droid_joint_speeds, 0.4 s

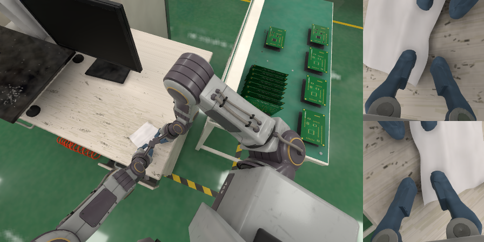R joints 117 -3 -6 122 -35 30 -97, 370 -129 25, 44 41 -80, 90 -13 42, 18. L joints 107 -5 35 100 4 15 -96, 384 -57 24, 30 -52 -80, -89 13 -43, 18. Torso joints 425. Base. Camera 191 -46 682, 20 -30 -93, -83 -56 0

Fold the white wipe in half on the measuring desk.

[-0.01, 0.00, 0.00, -0.04, 0.01, -0.02, 0.02, 0.75, -0.01, -0.01, 0.00, -0.04, 0.00, -0.03, 0.00, 0.75, 0.000, 0.000, 0.000, 0.000]
